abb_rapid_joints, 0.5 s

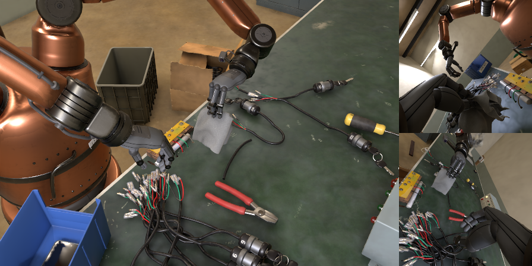R joints -8 37 3 107 18 15 -65, 503 -16 163, 0 -1 -100, 58 81 0, 20, tips 13 23 104, 17 55 105, 3 56 106, -11 56 102. L joints 55 63 47 79 5 70 -113, 477 220 117, 0 -54 -84, 0 84 -54, 0, tips 11 -29 106, 18 -40 105, 4 -41 106, -11 -38 102. Torso joints 79. Camera 933 -371 755, -47 55 -69, 79 61 -5
T_ROB_R: MoveAbsJ [-7.7,36.8,3.4,106.5,18.3,15.0,-65.1], vmax, fine, tool0;
T_ROB_R: g_MoveTo 19.9;
T_ROB_R: Set_thumb [12.7,23.0,104.5];
T_ROB_R: Set_index [17.5,55.2,105.0];
T_ROB_R: Set_middle [3.3,55.9,105.7];
T_ROB_R: Set_ring [-10.6,56.1,102.1];
T_ROB_L: MoveAbsJ [55.5,62.6,47.1,78.8,5.1,70.4,-113.4], vmax, fine, tool0;
T_ROB_L: g_MoveTo 0.0;
T_ROB_L: Set_thumb [11.3,-29.3,105.5];
T_ROB_L: Set_index [18.1,-39.9,104.7];
T_ROB_L: Set_middle [4.2,-40.6,106.3];
T_ROB_L: Set_ring [-10.8,-38.4,102.4];
Set_torso [78.6];

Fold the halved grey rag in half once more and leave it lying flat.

T_ROB_R: g_MoveTo 20.1;
T_ROB_R: Set_thumb [12.6,23.1,104.5];
T_ROB_R: Set_index [17.7,55.7,104.6];
T_ROB_R: Set_middle [3.3,55.6,105.2];
T_ROB_R: Set_ring [-10.6,56.0,102.4];
T_ROB_L: MoveAbsJ [48.8,50.7,41.6,86.0,-2.9,61.4,-105.4], vmax, fine, tool0;
T_ROB_L: Set_thumb [14.2,-51.3,97.6];
T_ROB_L: Set_index [15.9,-29.0,99.9];
T_ROB_L: Set_middle [3.7,-33.8,102.9];
T_ROB_L: Set_ring [-10.8,-39.1,102.2];
